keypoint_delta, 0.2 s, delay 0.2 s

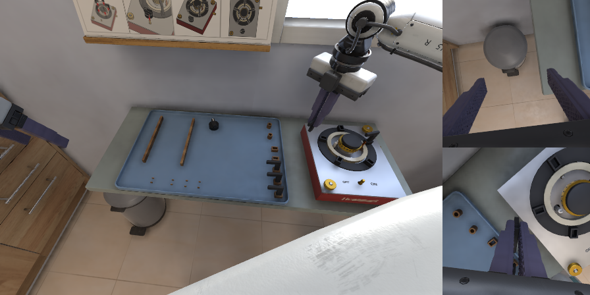R 269 392 406, 0 100 0, 61 0 -79, 7. L -447 374 316, 3 95 31, 99 0 -10, 93. Base. Head -20 52. Camera 518, 0 79 62, 100 0 0

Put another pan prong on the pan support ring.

R538489510498500491502499507 L500500500 B500500500 E500500
